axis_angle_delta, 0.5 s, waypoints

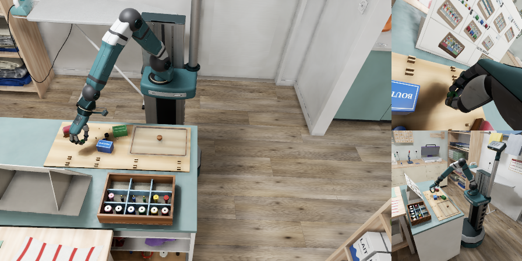R 526 -302 63, 0 0 -100, 82 -57 0, 12, tips 16 31 125, 21 57 125, 4 59 126. Base. Camera 1401 212 1133, -68 0 -73, -5 100 6

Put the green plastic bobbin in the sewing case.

position: 4.3 5.3 3.3; rotation: 0.02 0.06 1.00 7.1; gripper: 0.0; thumb: 0.0 0.8 -0.2; index: -0.1 -0.4 -0.1; middle: 0.1 -0.4 -0.2
base: 0.0 0.0 0.0
